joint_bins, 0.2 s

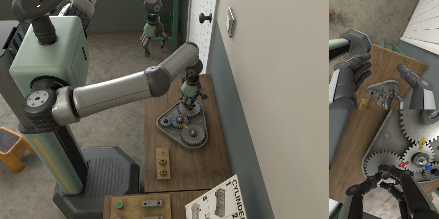R joints 96 -10 -113 61 -72 16 -58, 566 82 62, 0 0 -100, -76 -65 0, 15, tips 0 -15 143, 23 -3 142, 0 18 147, -23 -5 142. L joints 135 66 -126 129 -84 16 -13, 401 339 192, 0 0 -100, 95 31 0, 60, tips 0 40 145, 23 -38 147, 0 -38 147, -23 -38 147. Torso joints 705. Base. Camera 432 -778 1093, 1 62 -78, 100 -2 -1

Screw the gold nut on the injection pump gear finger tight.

126 128 129 127 127 126 201 1 128 128 128 128 128 128 128 128 128 128 128 128 127 128 127 128 129 127 128 119 128 128 128 128 128 128 128 128 128 128 128 128 130 128 128 128
